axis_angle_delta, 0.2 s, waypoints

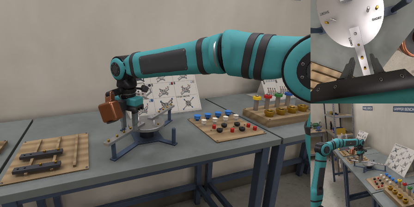R 701 310 87, 0 0 -100, -82 -57 0, 44. Camera -25 487 412, 89 -35 -30, -37 -93 -2

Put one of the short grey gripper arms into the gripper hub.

position: 0.2 1.5 2.6; rotation: 0.00 0.00 -1.00 12.5
